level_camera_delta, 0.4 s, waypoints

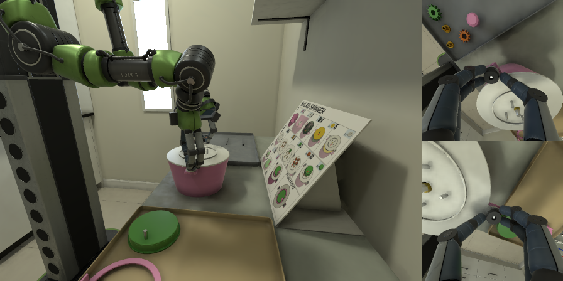R -55 202 473, 3 100 -5, 42 -6 -90, 23, tips 0 -21 145, 12 20 146, -12 20 147. L -30 204 700, -4 100 3, 72 5 -69, 23, tips 0 21 145, 12 -19 147, -12 -20 146. Base. Camera 336, 0 29 96, 100 1 0

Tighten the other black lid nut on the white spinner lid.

R501500499500555500482t500513495i500490497m500489496 L499500499500555500479t500485494i500512496m500511496 B500500500
